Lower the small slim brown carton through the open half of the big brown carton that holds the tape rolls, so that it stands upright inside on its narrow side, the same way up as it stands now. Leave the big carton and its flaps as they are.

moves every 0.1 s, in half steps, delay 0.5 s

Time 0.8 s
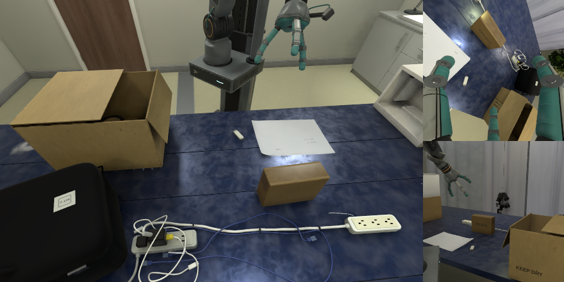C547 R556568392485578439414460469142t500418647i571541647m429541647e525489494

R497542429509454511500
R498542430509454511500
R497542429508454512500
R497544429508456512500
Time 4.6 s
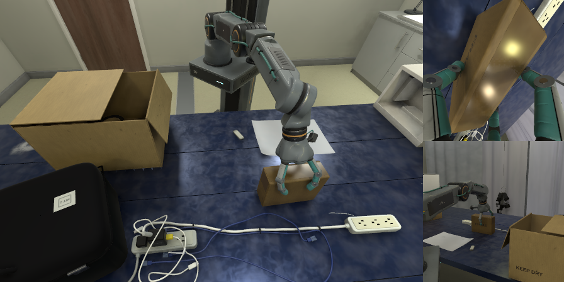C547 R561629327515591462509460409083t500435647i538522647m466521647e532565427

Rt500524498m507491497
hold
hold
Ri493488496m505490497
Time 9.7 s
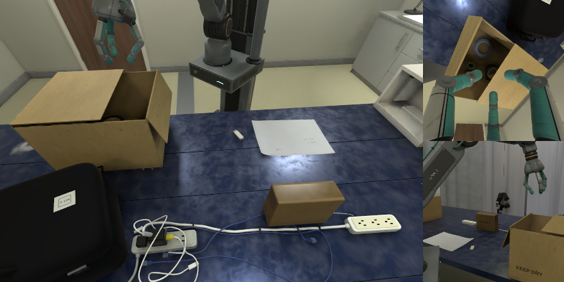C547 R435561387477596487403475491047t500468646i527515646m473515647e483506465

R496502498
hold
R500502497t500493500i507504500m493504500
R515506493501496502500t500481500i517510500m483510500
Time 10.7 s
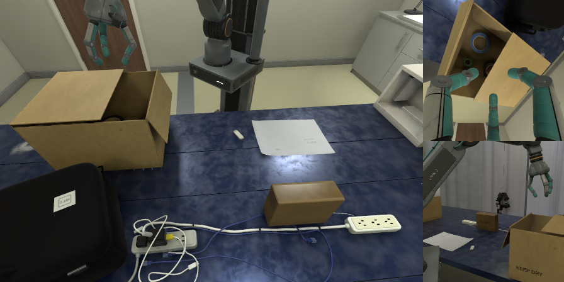C547 R431563389476596488404475492070t500456647i537521647m463521647e480506467

R617532455499462511500
R617532455496460511500
R614532454496460511500
R614532454496458511500
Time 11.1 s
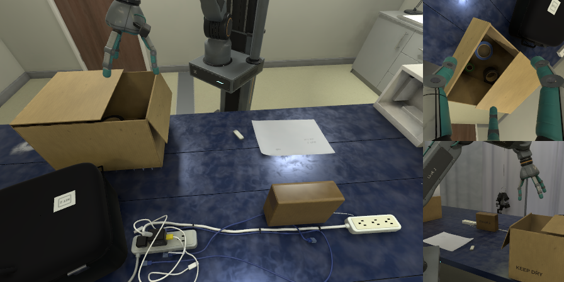C547 R445567383473595485406471480142t500420647i570540647m430541647e487504466

R612532456495458512500
R612532456494458511500
R609530458492458509500
R609530458492458509500
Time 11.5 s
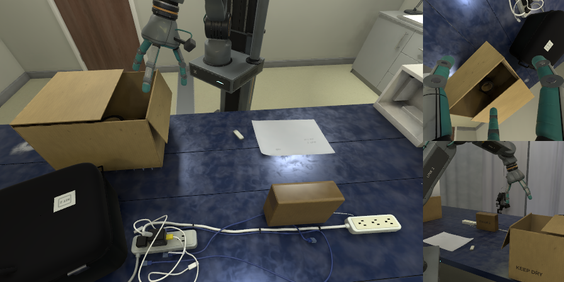C547 R466572375471593478416464460142t500418647i571541647m429541647e497502465

R607530458491458508500
R608530457491458508500
R608532457491458508500
R610532455488456508500
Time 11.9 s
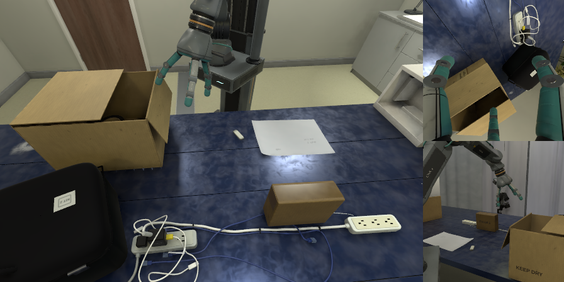C547 R486578367471590468431457442142t500418646i571541647m429541647e505503464

R610532455488456508500
R610534455487458506500
R613534453488458505500
R613534453488460505500
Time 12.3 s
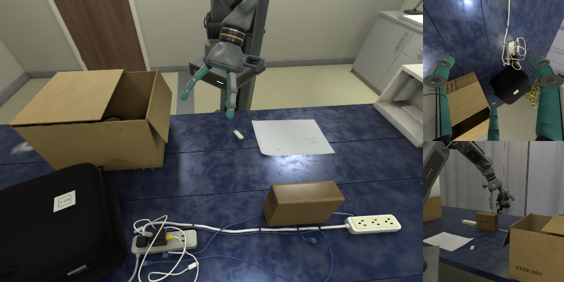C547 R506583359475587457451450429142t500418646i571541647m429541647e513504461

R613534453489462502500
R611536451489464502500
R606538451489466502500
R596536452490470501500
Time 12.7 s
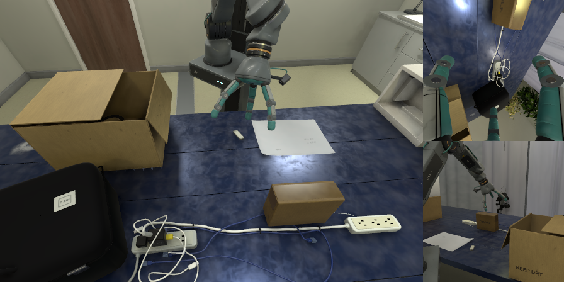C547 R526588351483582445473443422142t500418646i571541647m429541647e520508458

R580534458492476499500
R555528466494482500500
R533524474496488501500
R514514485497494500500
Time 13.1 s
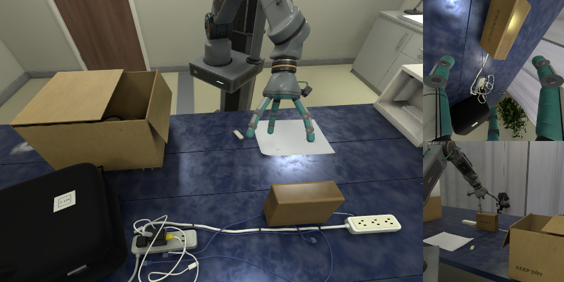C547 R547594342495578438492438422142t500418646i571541647m429541647e528515452

hold
hold
hold
hold
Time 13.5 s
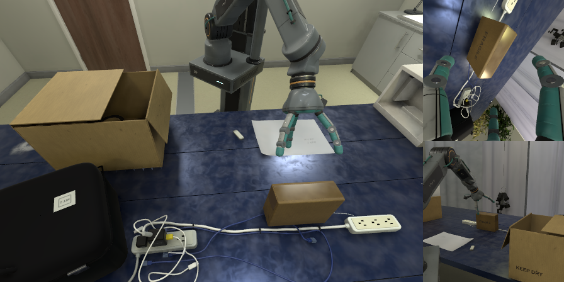C547 R561600335503575434503434425142t500418646i571541647m429541647e534524446

R497500500
R497502500
hold
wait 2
R496512490
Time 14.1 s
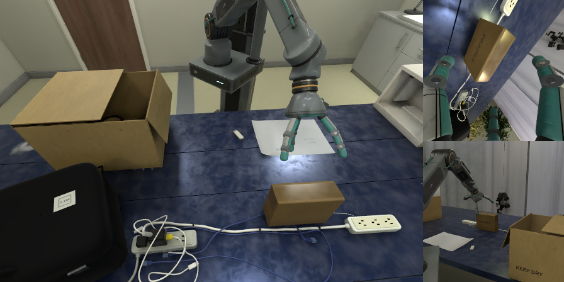C547 R562601334504575434505434425142t500418646i571541647m429541647e535526445

R499528477
R500550460
R501564446
R503576436
R502580432
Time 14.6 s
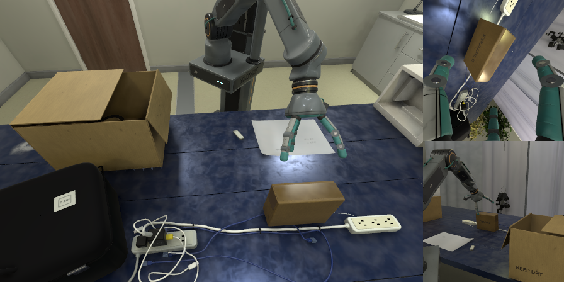C547 R562602334504575434505434425142t500418646i571541647m429541647e535526445

R501572441
R501560452
R500544466
R499532474
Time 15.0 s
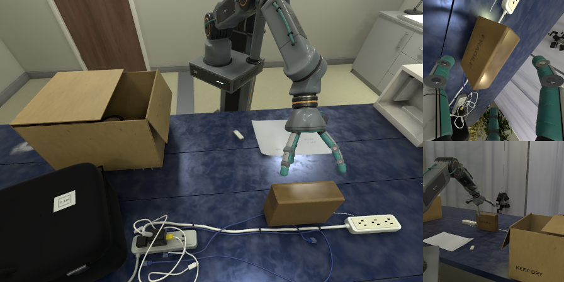C547 R563610326504575434505434425142t500418646i571541647m429541647e536534439

R499522480
R498518486
R499514490
R498510494
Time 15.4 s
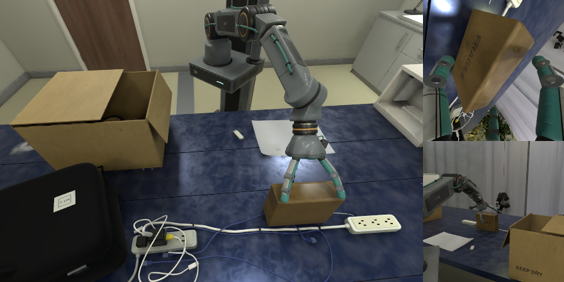C547 R564622316504575434505434425142t500418646i571541647m429541647e537554431

R497506497
hold
hold
hold
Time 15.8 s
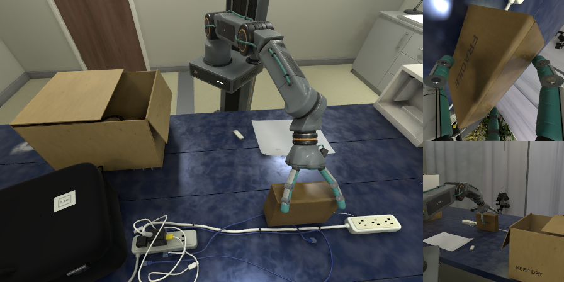C547 R564627313504575434505434425142t500418646i571541647m429541647e537565428

hold
hold
hold
R498500504
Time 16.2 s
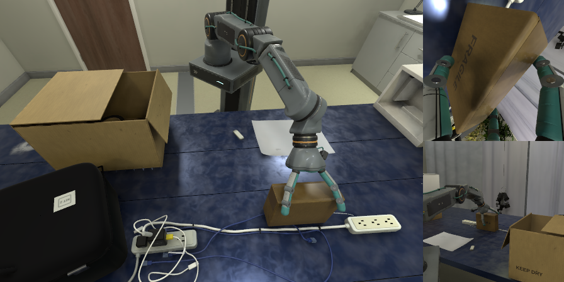C547 R564628312504575434505434425142t500418646i571541647m429541647e537569428

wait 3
R495500507503500500500t500506500i495497500m506497500
R494500511506500500500t500513500i490494500m511494500
R493500517507500499500t500512500i490495500
R493498519507500499500t500510500i491495500m509494500
R494498521507500499500t500506500i503502500m509494500
R493498522508500501500t500505500m510494500
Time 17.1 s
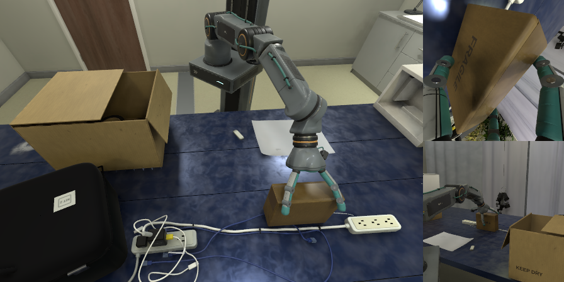C547 R564628312504575434504434425142t500418646i571541647m429541647e537569428

R493500522511500501500t500505500m510494500
R494500521511500501500t500506500m510494500
R494502518510500499500t500507500m510493500
R496506517510500499500t500507500i501500500m510493500
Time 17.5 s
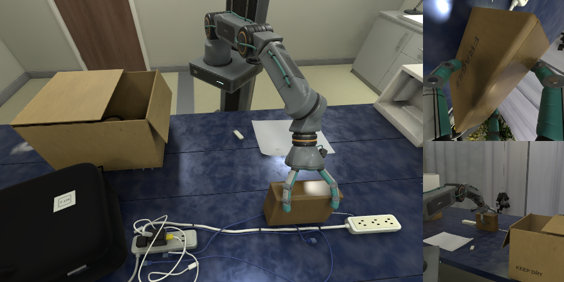C547 R564628314504577436505436423123t500431647i560535647m440536647e537566428

R496508514508500501500t500506500m510493500
R496510511508500501500t500505500m510494500
R497510508507500499500t500492500m510494500
R495510507507500499500m510493500
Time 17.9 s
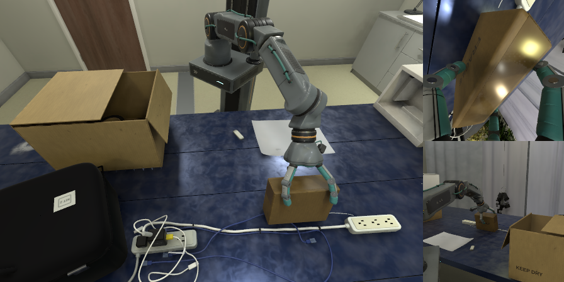C547 R563627318504580441505441420114t500438647i565538647m450530647e537563429

Rt500501500i494497502m504497499
Rt500516499i480489503m513492495
Rt500527498i468482502m521488491
Rt500525497i469482500m523486490
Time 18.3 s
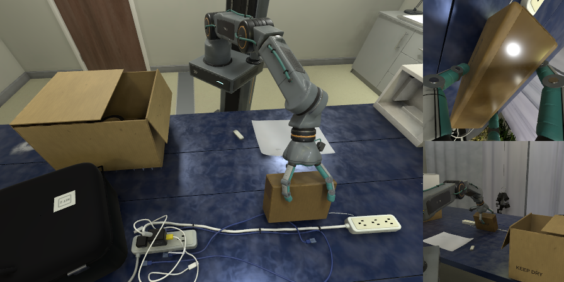C547 R563629320503584445505445417101t500445647i566538647m462523647e537563429

Rt500525496i477487497m521484490
R497498503t500532493i481489492m525478487
Rt500534492m524476487
R497498505t500534492i492493495m521474488
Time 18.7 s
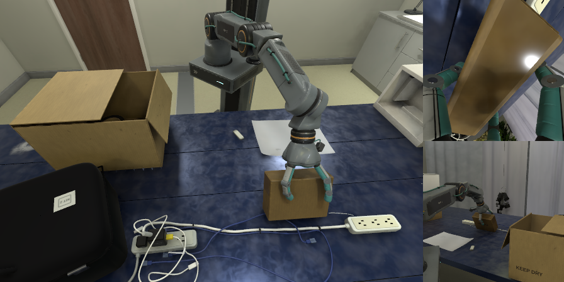C547 R563630321504585448505448415091t500443647i560535649m471518646e537566428

R492490515506500500500t500533493i498494498m513474490
R489484528511502501500i499494499m510472490
R484474546520502501500
R480468560527504501500i499494499m509471489
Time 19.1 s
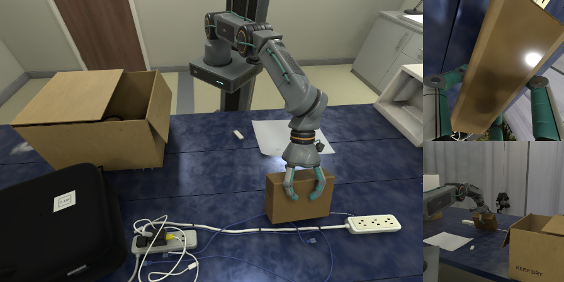C547 R563630320504585448505448415059t500448647i529518647m484522643e537566428

R476466571531504499500m508470489
R476468576534506500500
R475470578535504501500i500494499m508469489
R475476578535506501500
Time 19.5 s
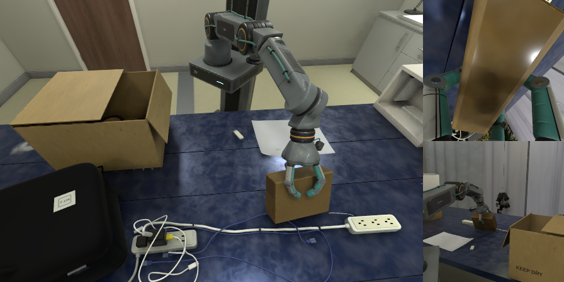C547 R562629322503587450505450414054t500449647i526517645m491522643e536564429

R476482573535504501500t500534492i501495500m507468489
R479488568533504501500
R482492555527504501500
R484494540518504500500i502495500m506467488
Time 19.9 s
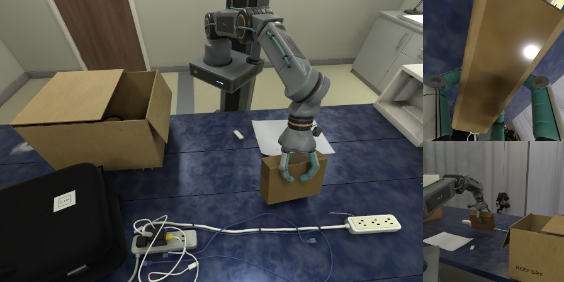C547 R559625334502594465503465406055t500448647i526517645m491521643e535554431

R490498525513502500500
hold
hold
hold
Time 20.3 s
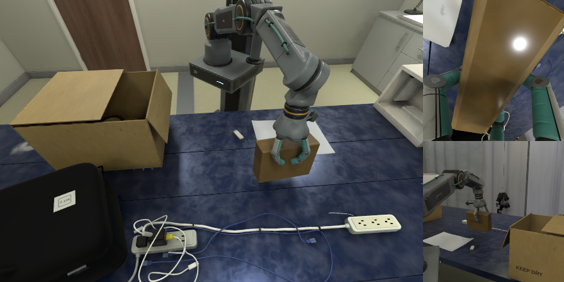C547 R556621347500599484501484401055t500448647i527516645m491521643e533549432

Ri503495500m506467489
R497494503
R497480503
R495458504
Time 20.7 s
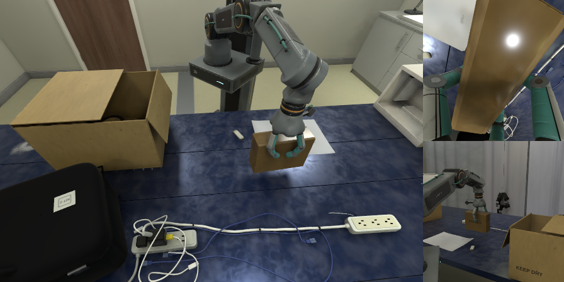C547 R554621352500600493500493400055t500448647i527516645m490521643e533548432

R494428508
R492404515
R490382522500504500500
R484372527500510500500
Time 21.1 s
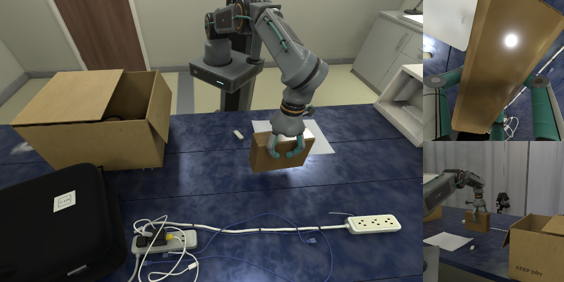C547 R554621352500600493500493400056t500448647i528516646m490521643e533548432

R477368528500520500500i502494500
R465368527500526500500
R448374526500532500500
R433382526500536500500
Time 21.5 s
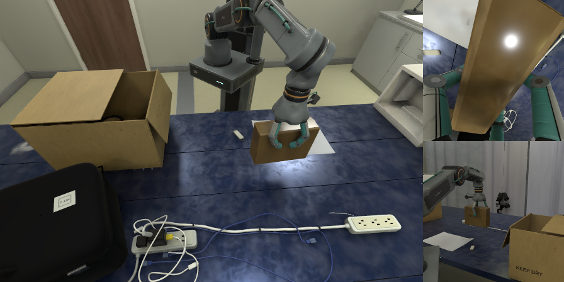C547 R554608353500600493499493400056t500448647i529516646m490521643e532544433

R413396531501540502500
R400410534501542502500
R386430533501544502500i500494499m506468489
R377446529501546502500
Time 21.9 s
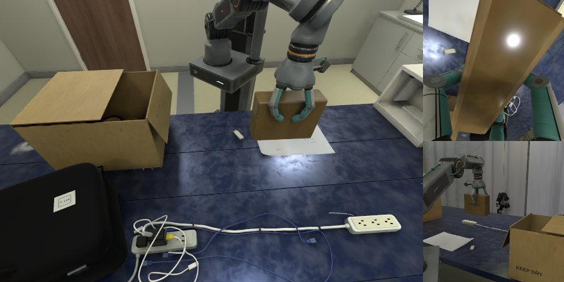C547 R550585358499600493488492401056t500448647i529516646m490520644e530535438

R373464525501546502500
R372476521501546502500
R371486522500546500500
R370492527500546500500
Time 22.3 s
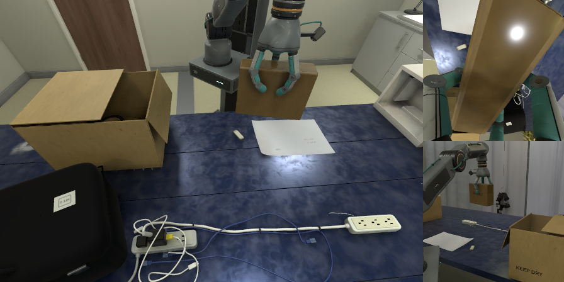C547 R535567362496600493465492407056t500448647i529516646m489520644e524527441

R368498534501546502500
R370498539501546502500
R368500540501546502500
R367498541501546502500
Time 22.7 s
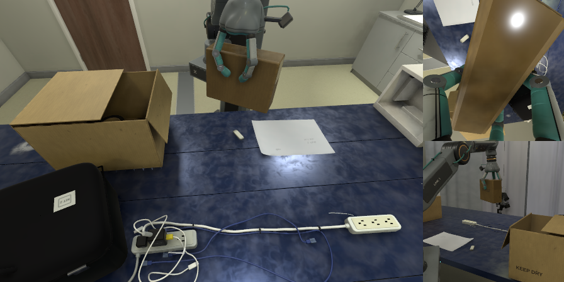C547 R514561366494600494440492420056t500448647i529516646m489520644e514519446

R365498543501544502500
R365498543501544502500
R365500543501542502500
R367502541501540502500
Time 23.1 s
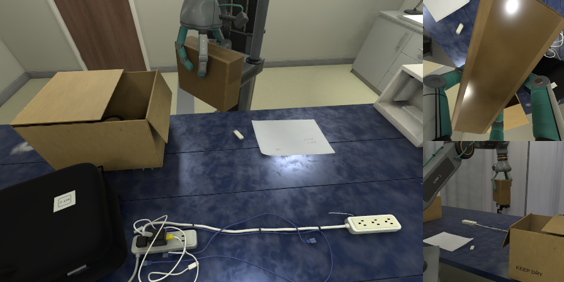C547 R491561372492600497420492440056t500448647i529516646m489520644e503514451

R367504541501536502500
R369504542501534502500t501534492i499494499m505467489
R377506538501528502500
R391508533500522500500
